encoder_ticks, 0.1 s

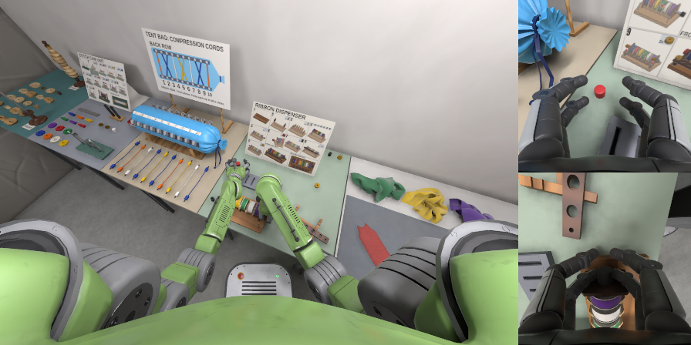R joints -30 -24 47 80 47 -133 -78, 368 -43 56, -2 -5 -100, -92 40 0, 15, tips 18 -16 146, 18 15 146, -18 17 147, -18 -17 147. L joints -14 -7 22 68 144 28 -65, 647 112 56, 88 -1 -47, -1 -100 0, 49, tips 18 33 146, 18 -32 146, -18 -33 147, -18 33 147. Torso joints 804. Base. Head 0 57. Camera 102 0 817, 54 0 -84, 0 -100 0
1711,1777,2579,2955,2585,534,1157,15,18,-16,146,18,15,146,-18,17,147,-18,-17,147,1894,1967,2295,2823,3690,2364,1313,49,18,33,146,18,-32,146,-18,-33,147,-18,33,147,804,0,0,2048,2049,2699

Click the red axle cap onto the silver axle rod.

1710,1777,2579,2955,2584,534,1157,15,18,-16,146,18,16,147,-18,-14,131,-18,13,132,1909,1965,2300,2817,3715,2354,1287,50,18,33,146,18,-33,147,-18,-32,147,-18,33,147,804,0,0,2048,2047,2699
